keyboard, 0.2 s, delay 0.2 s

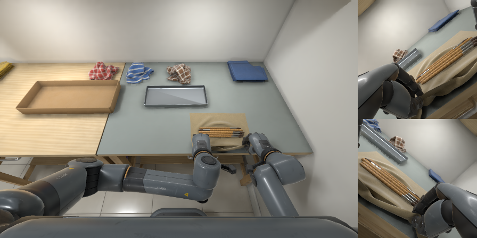R 293 604 285, 0 97 25, 0 -25 97, 0, tips 17 45 121, 24 57 125, 6 53 123, -14 43 57. L 97 603 284, 0 97 25, 0 25 -97, 0, tips 18 -46 120, 24 -58 125, 6 -54 122, -14 -43 56. Base. Head 0 54. Camera 629, 0 81 58, 100 0 0

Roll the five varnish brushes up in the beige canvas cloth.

R> f1 s5 i1 L> a1 f1 s4 i2
